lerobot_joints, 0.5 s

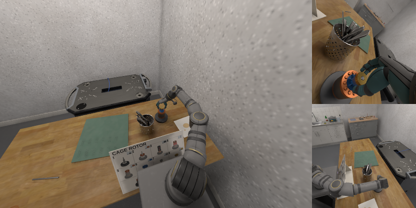R joints 49 88 79 50 -46 71 -75, 595 -101 147, 0 0 -100, 38 92 0, 40, tips 12 13 105, 20 65 106, 6 65 106. Torso joints 592. Base. Camera 18 134 817, 67 -21 -71, -30 -95 0
{"j1.pos": 48.5, "j2.pos": 88.1, "j3.pos": 79.4, "j4.pos": 49.7, "j5.pos": -45.7, "j6.pos": 71.2, "j7.pos": -75.3, "grip.pos": 49, "thumb_x.pos": 12.3, "thumb_y.pos": 12.9, "thumb_z.pos": 105.0, "index_x.pos": 20.0, "index_y.pos": 65.4, "index_z.pos": 105.8, "middle_x.pos": 5.6, "middle_y.pos": 65.3, "middle_z.pos": 105.5, "t1.pos": 592.1, "forward.pos": 0.0, "left.pos": 0.0, "turn_left.pos": 0.0}

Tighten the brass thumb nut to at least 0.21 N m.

{"j1.pos": 50.0, "j2.pos": 87.6, "j3.pos": 78.9, "j4.pos": 52.6, "j5.pos": -46.0, "j6.pos": 68.6, "j7.pos": -72.2, "grip.pos": 31, "thumb_x.pos": 12.3, "thumb_y.pos": 20.3, "thumb_z.pos": 105.0, "index_x.pos": 20.0, "index_y.pos": 58.4, "index_z.pos": 105.8, "middle_x.pos": 5.6, "middle_y.pos": 59.4, "middle_z.pos": 105.5, "t1.pos": 592.1, "forward.pos": 0.0, "left.pos": -0.1, "turn_left.pos": 0.0}
